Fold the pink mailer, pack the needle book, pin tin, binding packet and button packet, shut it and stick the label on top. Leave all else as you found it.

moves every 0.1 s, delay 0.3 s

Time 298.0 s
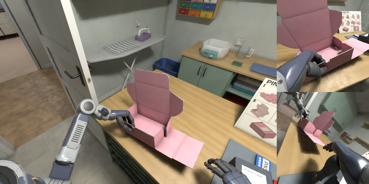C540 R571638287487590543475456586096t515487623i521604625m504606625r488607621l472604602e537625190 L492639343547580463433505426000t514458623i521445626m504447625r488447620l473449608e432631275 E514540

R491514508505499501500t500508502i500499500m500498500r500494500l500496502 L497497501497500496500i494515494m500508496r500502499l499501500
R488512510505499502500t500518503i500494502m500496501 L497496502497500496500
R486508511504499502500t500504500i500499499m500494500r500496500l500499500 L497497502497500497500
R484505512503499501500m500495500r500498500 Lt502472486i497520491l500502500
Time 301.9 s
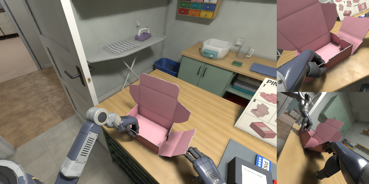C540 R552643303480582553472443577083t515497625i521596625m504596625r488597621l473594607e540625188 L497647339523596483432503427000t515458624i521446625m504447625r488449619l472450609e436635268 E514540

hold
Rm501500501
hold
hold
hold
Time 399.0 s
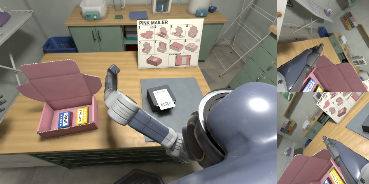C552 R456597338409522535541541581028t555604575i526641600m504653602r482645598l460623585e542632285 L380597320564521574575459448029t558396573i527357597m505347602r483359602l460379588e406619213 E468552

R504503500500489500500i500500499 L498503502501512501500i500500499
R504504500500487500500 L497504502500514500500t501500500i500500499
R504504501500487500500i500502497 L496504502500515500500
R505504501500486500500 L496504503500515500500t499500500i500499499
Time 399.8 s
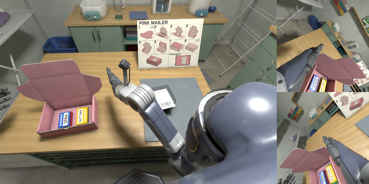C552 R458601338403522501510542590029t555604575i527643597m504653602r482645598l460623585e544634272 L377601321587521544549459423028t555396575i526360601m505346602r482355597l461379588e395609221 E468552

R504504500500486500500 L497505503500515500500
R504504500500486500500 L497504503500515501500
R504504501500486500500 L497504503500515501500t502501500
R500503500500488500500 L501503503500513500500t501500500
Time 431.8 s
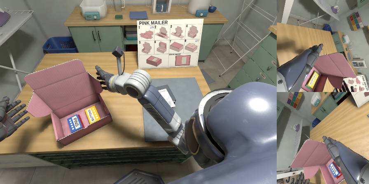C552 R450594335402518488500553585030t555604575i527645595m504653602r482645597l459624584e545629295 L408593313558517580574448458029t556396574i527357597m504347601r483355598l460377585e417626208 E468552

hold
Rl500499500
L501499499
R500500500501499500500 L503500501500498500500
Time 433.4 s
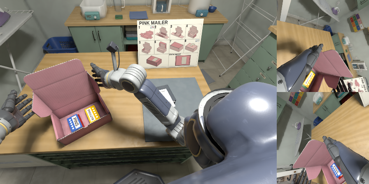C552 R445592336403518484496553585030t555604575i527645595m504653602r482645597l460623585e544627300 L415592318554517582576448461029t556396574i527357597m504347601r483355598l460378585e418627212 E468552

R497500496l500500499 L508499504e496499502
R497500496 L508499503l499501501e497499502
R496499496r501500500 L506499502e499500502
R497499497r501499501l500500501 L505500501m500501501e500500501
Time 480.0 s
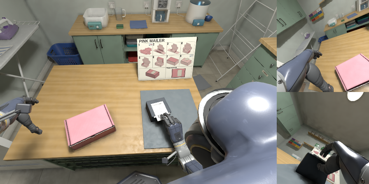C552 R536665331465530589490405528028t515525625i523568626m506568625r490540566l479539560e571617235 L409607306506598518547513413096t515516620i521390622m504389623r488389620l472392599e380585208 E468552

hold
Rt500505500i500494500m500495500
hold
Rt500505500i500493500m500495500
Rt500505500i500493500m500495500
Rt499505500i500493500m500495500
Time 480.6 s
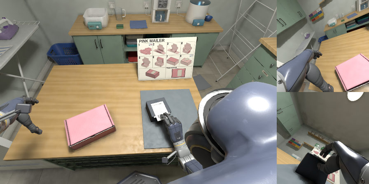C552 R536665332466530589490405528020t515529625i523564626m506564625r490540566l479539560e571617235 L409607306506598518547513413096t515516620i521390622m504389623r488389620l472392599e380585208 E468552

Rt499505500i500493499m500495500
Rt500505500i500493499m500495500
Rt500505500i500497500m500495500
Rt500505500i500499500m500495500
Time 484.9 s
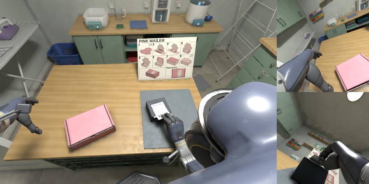C552 R537660331466530589490405528000t515541624i524552625m506553625r490543556l478541551e573614231 L409607306506598518547513413096t515516620i521390622m504389623r488389620l472392599e380585208 E468552

hold
R501500499
hold
hold
hold
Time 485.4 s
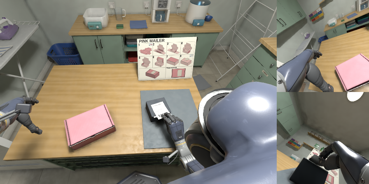C552 R537659331466530589490405528000t515541624i524552625m506553625r490543556l478541551e573614231 L409607306506598518547513413096t515516620i521390622m504389623r488389620l472392599e380585208 E468552

R501498500
R500497500
R500496500
R501495500
R501494500
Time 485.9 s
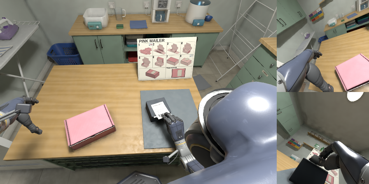C552 R536658331466530589490405528000t515541624i524552625m506553625r490543556l478541551e573614231 L409607306506598518547513413096t515516620i521390622m504389623r488389620l472392599e380585208 E468552

R500494500
R500494500
R501494500
R501494500
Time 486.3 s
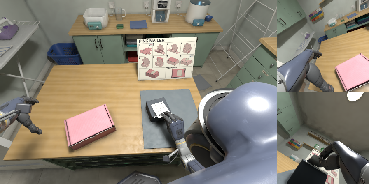C552 R536656332466530589490405528000t515541624i524552625m506553625r490543556l478541551e574613230 L409607306506598518547513413096t515516620i521390622m504389623r488389620l472392599e380585208 E468552

R500494500
R500495500
R500495499
R500494499
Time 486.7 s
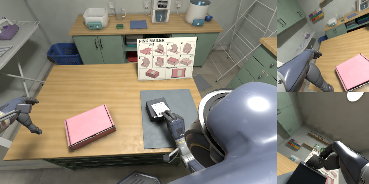C552 R536654332466530589490405528000t515541624i524552625m506553625r490543556l478541551e574612229 L409607306506598518547513413096t515516620i521390622m504389623r488389620l472392599e380585208 E468552

R500494500
R500494500
R500494499
R500494499
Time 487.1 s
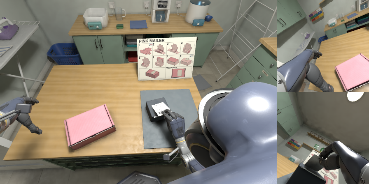C552 R536651332466530589490405528000t515541624i524552625m506553625r490543556l478541551e575611228 L409607306506598518547513413096t515516620i521390622m504389623r488389620l472392599e380585208 E468552

R501494500
R501495500
R501495499
R500496499
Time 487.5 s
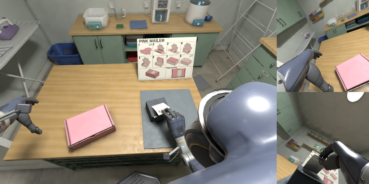C552 R536649332466530589489405528000t515541624i524552625m506553625r490543556l478541551e575610227 L409607306506598518547513413096t515516620i521390622m504389623r488389620l472392599e380585208 E468552

hold
R501499499
Rt500512496m500496498l500501500
hold
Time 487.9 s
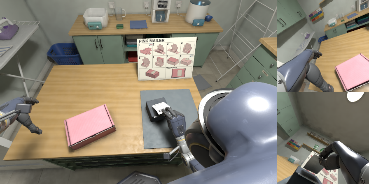C552 R535647332466530589490405528000t515541624i524551625m506553625r490543556l478541551e575609226 L409607306506598518547513413096t515516620i521390622m504389623r488389620l472392599e380585208 E468552

R500500499 Lt500498502i500502501m500502501r500502501l500501501
R496498498 L501501501t500497501i500504501m500501500
R490495496501499500500 L502504503t500498501i500505502m500503502r500504502l500503503
R484493493 L502507505499500499500t500494501i500503501m500501500r500504501l500504503
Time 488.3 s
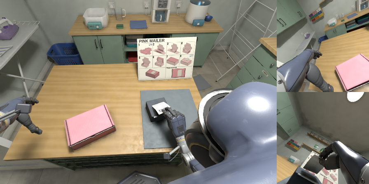C552 R535647332466530589490405528000t514542624i524552625m506553625r490543556l478542551e575609226 L409607306506598518547513413096t515516621i521390622m504390623r488390620l472392599e380585208 E468552

R480492491501498501500 L502509507498500499500t500486504i500506502m500504501r500505501l500504503
R477494492501497501500 L503510508t500498501i500502501m500505501r500505500
R474496494 L503510508499500500500t500498501i500505501m500508501r500505500l501502501
R473497496501498501500 L503510508498500499500t500502500i500507501m500504501r500506500l501505503
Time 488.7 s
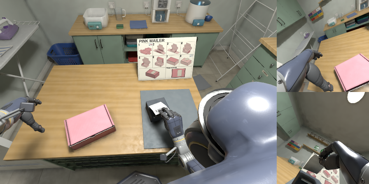C552 R527644329463529589490404527000t514542624i524552625m506553625r490543556l478542551e574608225 L410611309507598516547511413096t515506624i521397625m504393624r488395622l472397603e380586211 E468552

R472498496501498501500 L503510508t500487503i500515501m500505501r500508500l501508504
R472500497501498500500 L503510507499500499500t500494500i500505500m500505500r500505500l500503502
R473500497501498500500 L503510507t500492500i500503500m500509500r500505500l500503502
R473500497501498501500 L504510508499500500500t500497499m500505500r500504500l500504502
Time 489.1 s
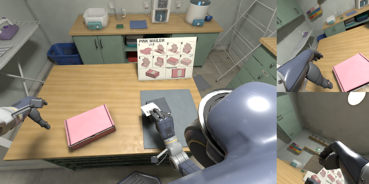C552 R516643328461527588490404525000t514542624i524552625m506553625r490543556l478542551e571611225 L411615312508599514547509412089t515506625i521405626m504399626r488402622l472401605e381588215 E468552

R473500497501498501500 L504510508498500500500t500495501i500506500m500501500r500506500l500506502e500499510
R472499497501498500500 L503509508498500499500t500500499i500501500m500503500r500503500l500501500
R472499497501498500500 L503509508499500499500t500494499i500506499m500509499r500505500l500505501
R473500497500498500500 L504510508499500499500t500494499i500503500m500512500r500505500l500508501
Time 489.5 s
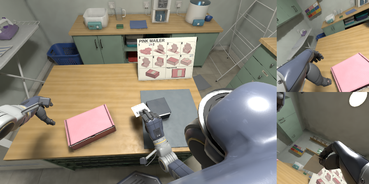C552 R504643327459526587490403524000t514542624i524552625m506553625r490543556l478542551e567615227 L412620316509599512547506412074t515497625i521409626m504406626r488409622l472407608e382589219 E468552

R473500497500498501500 L503510508t500490500i500509500m500512500r500509500l500509501
R473499498501498501500 L504510508499500500500t500495500i500503500m500501500
R473500498501498500500 L505510508498500499500t501485499i500509500m500502500r500506500l500504500
R473500498501498500500 L506510508t500497500i500504500m500505500r500505500l500506500
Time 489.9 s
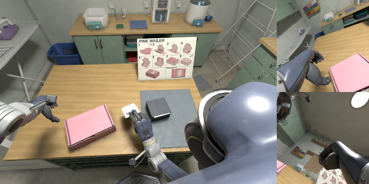C552 R491643326456525586490403523000t514542624i524552625m506553625r490543556l478542551e563618230 L413624319511599510548504412059t515490624i521415626m504417625r488415622l473416609e383591222 E468552

R473500497501498501500 L506510507499500500500t500495500i500508500m500510500r500505500l500506500
R473501496501498501500 L507509507499501500500t499498500i500506500m500507500r500505500l500506500
R473503495500498500500 L507509506499500499500t500493500i500506500m500505500r500505500l500506500
R473504494500498500500 L508509506499500499500t500497500i500506500m500505500r500505500l500506500e502500509
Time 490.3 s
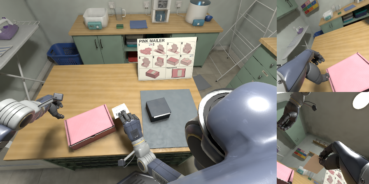C552 R476644325454523586490403520000t514542624i524552625m506553625r490543556l478542551e558623234 L415630323512599507547501412042t515482624i521424626m504425625r488423622l473423609e384592226 E468552

R474504494501498500500 L508509507499500499500t500494500i500506500m500505500r500508500l500505500
R474505494501497500500 L508508507499500499500i501506500m500505500r500505500l500505500
R474505494501497501500 L508509507499500500500t500492500i501506500m500505500r500505500l500505500
R474505494501498501500 L509509507499500500500t500496500i500506500m500505500r500505500l500505500
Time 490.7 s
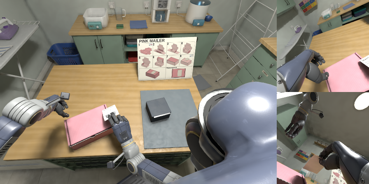C552 R465645323452522585489403519000t514542624i524552625m506553625r490543556l478542551e554627241 L418634326513599505547498412032t515477624i520431626m504430625r488429622l473429609e386593231 E468552

R474505494501498501500e490510530 L508509506499500499500t500493500i500506500m500505500r500505500l500505500
R474505494 L507508506499500499500t500496500i500506500m500505500r500505500l500505500
R476505494500498500500 L507508506499500500500t500496500i500506500m500505500r500505500l500505500
R482504496500498500500 L506506505499500500500t500496500m500505500r500505500l500504500
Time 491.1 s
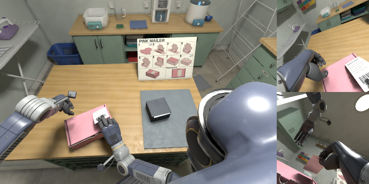C552 R452648320448520583490402517000t514542624i524551625m506553625r490543556l478542551e549631251 L422638330515599503547496412016t515469624i521439626m504437625r488437622l472436609e388594235 E468552

R488503497 L505504503t500496500m500505500r500505500l500503500
R494502498 L503501501t500498499i500502499m500501499
L502500500t500491497i500505498m500503499
Rt501512495i498494498m500495497 Lt500497499i500501499m500501499
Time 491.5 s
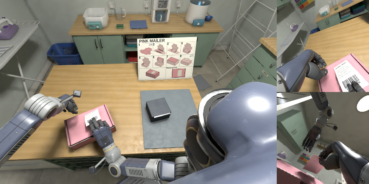C552 R445650318447520582490402517000t514542624i524551625m506553625r490543556l478542551e545634266 L424641332515599502547495412007t515465624i521444626m504442626r488442622l472440609e390595238 E468552

Lt500493498i500503499m500503500
Lt501489496i499505498m500503499
Lt501487496i499507498m500504499
R501499500 Lt501491497i499506498m500502499
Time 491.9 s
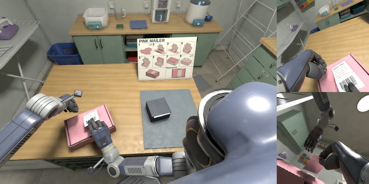C552 R444650318447520582490402517000t514542624i523552626m507553625r490543556l478542551e545634268 L424641332515599502547495412000t515460623i521446624m504444624r488444622l472441609e390595238 E468552

Lt501494498i500505498
R502499500 Lt500507502i500498500m500497501
hold
Lt500506502
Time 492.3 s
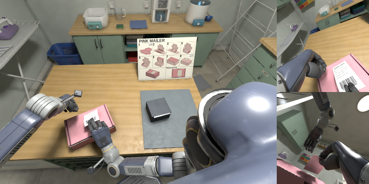C552 R444650318447520582490402517000t514542624i523552626m507553624r490543556l478542551e545634268 L424641332515599502547495412000t515455622i521447625m504447624r488444622l472441609e390595238 E468552

Lm500499501
L502500500
L503502500
R500500500500500501500 L505503501
R500500500500500502500 L507505502
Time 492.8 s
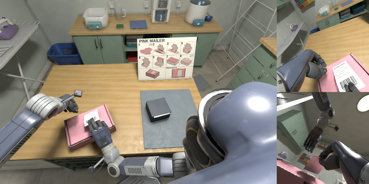C552 R444650319447520582490402517000t514542624i523552626m507553624r490543556l478542551e545634267 L424641332515599502547495412003t514462624i521445625m504444625r488444622l472441609e390595238 E468552

R500501500499501502500 L508506503500501501500
R500502500499501502500 L508506503
R500502500499500502500 L509507503
R500502500499500502500 L509507503e503499508
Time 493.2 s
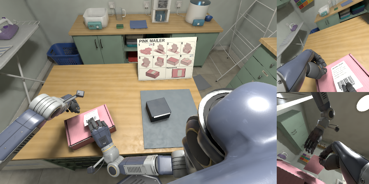C552 R444650319446519582492402517000t514542624i523552626m507553624r490543556l478542551e544634272 L426643333515599502547495412003t514462624i521445625m504444625r488444622l472441609e391596240 E468552

R501502500 L508506503e503499508
R501502500499501501500 L508506503499501500500
R501504500 L507507503
R500505499 L507507503500500501500
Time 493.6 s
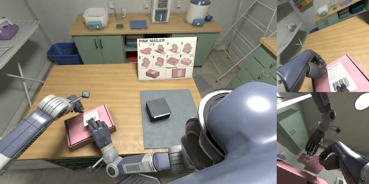C552 R443651319446519582495402519000t514542624i523552626m507553624r490543556l478542551e542634275 L430647335514599502546495411003t514462624i521445625m504444625r488444622l472441609e393597242 E468552

R501504499500500501500 L507508502
R501505499 L506509501
R501505498 L505509501
R502505498 L505509501
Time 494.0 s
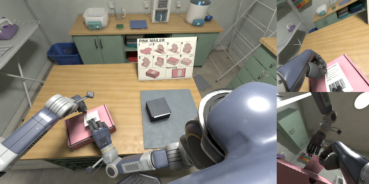C552 R443653319447519583496402520000t514542624i523552626m507553625r490543556l478542551e540633278 L432650336514599501546494411003t514462624i521445625m504444625r488444622l472441609e395598245 E468552

R502505498t502511496 L504510501
R501505498 L504509501
R501505498 L503508500
R501503499 L502506500
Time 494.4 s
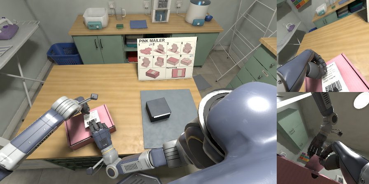C552 R444656319447519583496402520000t514542624i523552626m507553625r490543556l478542551e538633280 L434654337513599500546494411003t514462624i521445625m504444625r488444622l472441609e397600246 E468552

R501501499 L502503500
R501500499
hold
hold
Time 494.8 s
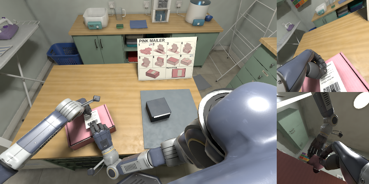C552 R444658318447519583496402520000t515542624i523552626m507553624r490543556l478542551e537633281 L435658338513599501546494411003t514462624i521445625m504444625r488444622l472441609e398601246 E468552

L501500499
R501500498 L501501498
R501500497 L501502498
R501499497 L500503499
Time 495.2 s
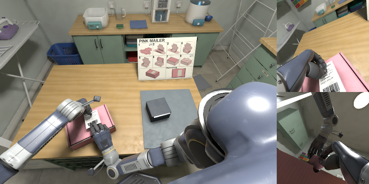C552 R444658318447519583496402520000t515542624i523552626m507553624r490543556l478542551e537633281 L435658338513599501546494411003t514462624i521445625m504444625r488444622l472441609e398601246 E468552

R501499498 L500504499
L501504499
L501504499
L501504499e499498501
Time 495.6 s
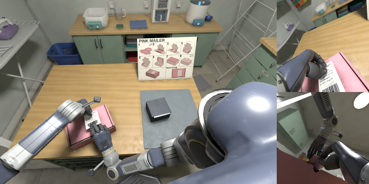C552 R444658317447519583496402520000t515542624i523552626m507553624r490543556l478542551e536633281 L435659337513599501546494411003t514462624i521445625m504444625r488444622l472441609e398602245 E468552

L501503499
L500502499
L501503499
L501503499
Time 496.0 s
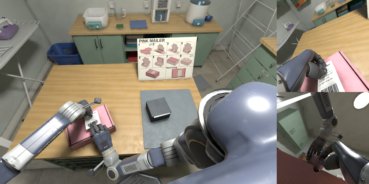C552 R444658317447519583496402520000t515542624i523552626m507553624r490543556l478542551e536633281 L435661337513599501546494411003t514462624i521445625m504444625r488444622l472441609e398602246 E468552

L501502499
L501503499
L501504499
L501499499
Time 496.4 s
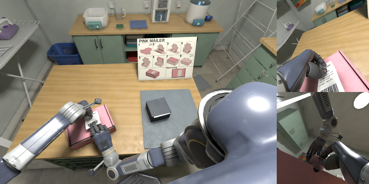C552 R444658317447519583496402520000t515542624i523552626m507553624r490543556l478542551e536633281 L435662337513599501546495411002t514462624i521445625m504445624r488444622l472441609e399602246 E468552

Li501499501m500497502
Lm500497502
hold
Lm499497502
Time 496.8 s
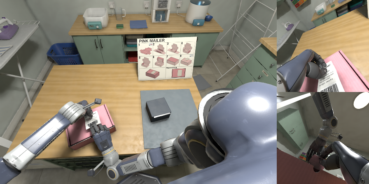C552 R444658317447519583496402520000t515542624i523552626m507553624r490543556l478542551e536633281 L435662337513599501546494411002t514462624i521444625m504445625r488444622l472441609e399602246 E468552

Lm499496501
Rt501508497i499496498m499496498
R501498499t500502499i500499499m500499499 L500500499m500496501
R501497499t500499500i500501500m500501500 Lm500497502
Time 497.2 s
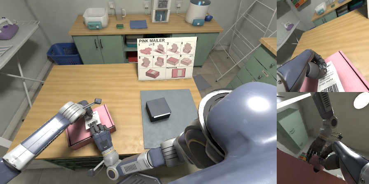C552 R444658317447519583496402520000t515542624i523552626m507553624r490543556l478542551e536633281 L435662337513599501546494411003t515462624i522444626m504445625r488444622l472441609e399602246 E468552

R501497499t500498500i500502500m500503500
R501496499t500497500i500504500m500504500
Rt500496500i500506500m500505500
R502499498t500492500i500509500m500506500r500499502l500500503
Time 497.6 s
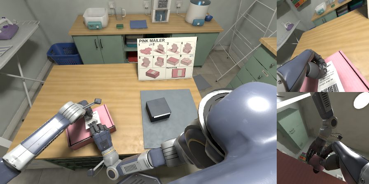C552 R444657317447519583496402520000t515540624i523553626m507554624r490543556l478542551e537633280 L435662337513599501546494411003t515462624i522444626m504444625r488444622l472441609e399602245 E468552

R504499493499500499500t500491500m500505501r500498506l501498505
R506499489t501492500r500498504l501497505
R508500487499499498500t501496500r500498506l501498504
R508500486498499498500r500499505l500500503 Lm500496502
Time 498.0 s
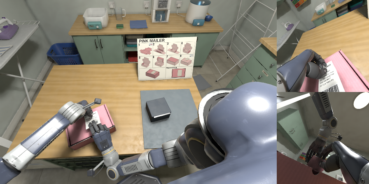C552 R444656316447520582496402521016t514530624i523561625m507561625r490542558l478541553e539633278 L435662337513599501546494411003t515462624i522444626m504444625r488444622l472441609e399602245 E468552

R508500486498499498500l500500503
R506500488498499498500t500502499
R504500493499499498500t500504499r500500501
Rt500504499
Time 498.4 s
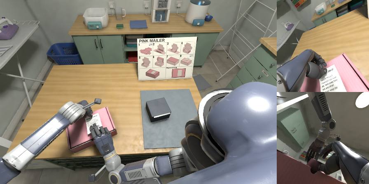C552 R447657311447524581492403523022t515525625i523563625m507562625r490540565l478540558e545634269 L435662337513599501546494411003t515462624i522444626m504445625r488444622l472441609e399602245 E468552

Rt500505500
Lm500500499
Rt500503500 Lm500502498
hold
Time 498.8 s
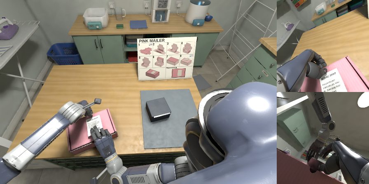C552 R448657309446525581490403524019t515529624i523563625m507562625r490540566l479539559e546633264 L435662337513599501546494411005t515462624i522444626m504441627r488444622l472441609e399602246 E468552

Rt499501500 Lm500502499
L502498498500501500500m500501500
L502497497500503500500
L503495496500504500500
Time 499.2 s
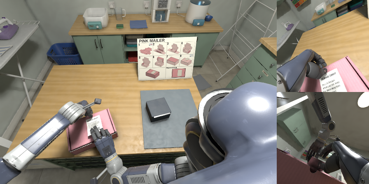C552 R448657309446525581490403524017t515531624i523563625m507562625r490540566l479539559e546633264 L435662337513599501546494411004t515462624i522444626m504443625r488444622l472441609e399603245 E468552

Rt499500500 L505495494500503500500
L506496492500502500500
Rt499499500 L507498491
L507499491
